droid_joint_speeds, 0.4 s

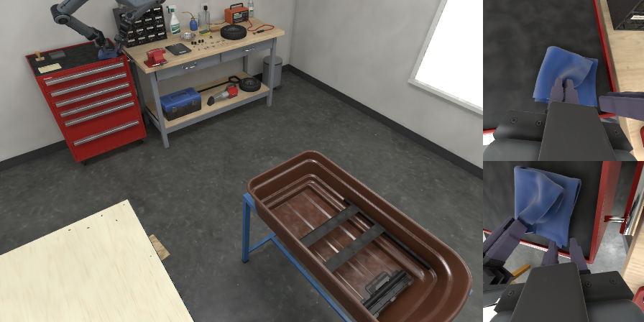R joints 39 31 -87 90 -24 -32 127, 409 -15 1005, 29 41 -86, -15 -87 -47, 25. L joints 56 33 -116 91 5 -32 81, 474 63 1023, 55 -39 -74, -58 -82 0, 7. Torso joints 753. Base. Camera -1779 1496 2049, 40 -62 -68, -84 -55 0

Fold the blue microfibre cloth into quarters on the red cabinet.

[-0.14, 0.00, 0.19, -0.07, -0.06, 0.14, 0.36, 0.77, 0.00, 0.00, 0.00, 0.00, 0.00, 0.00, 0.00, 0.94, 0.000, 0.000, 0.000, 0.000]
